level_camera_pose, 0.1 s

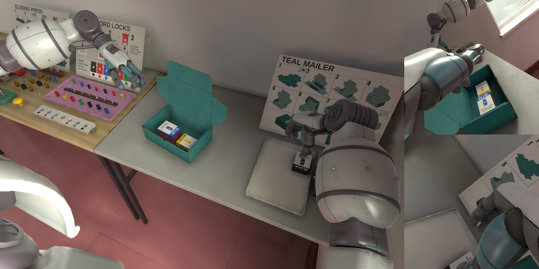R 303 637 521, 1 100 0, -18 0 98, 68, tips 21 14 153, 30 102 155, 5 103 155. L -289 550 740, 22 96 -16, -78 27 56, 0, tips 84 -118 98, 33 -101 130, 6 -105 137. Base. Camera 1548, -2 74 67, 100 3 0
R576659380501600500482500598068t500500500i500500500m500500500 L428638435522596484422527556000t500500500i500500500m500500500 B500500500

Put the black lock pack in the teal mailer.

R587660381501600500469500595068t500499500 Lt500501500i500501499m500499500
